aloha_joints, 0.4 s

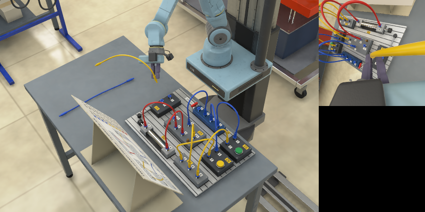R joints 33 12 39 124 55 31 -86, 514 111 206, 45 55 -70, 53 -80 -28, 9. Torso joints 455. Base. Camera 1201 1160 1398, -37 -56 -74, -80 60 -5
[0.573, 0.216, 0.672, 2.168, 0.966, 0.546, -1.498, 0.12, 0.455, 0.000, 0.000, 0.000]

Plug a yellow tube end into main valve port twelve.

[0.435, 0.278, 0.727, 2.197, 1.058, 0.272, -1.515, 0.01, 0.455, 0.000, 0.000, 0.000]
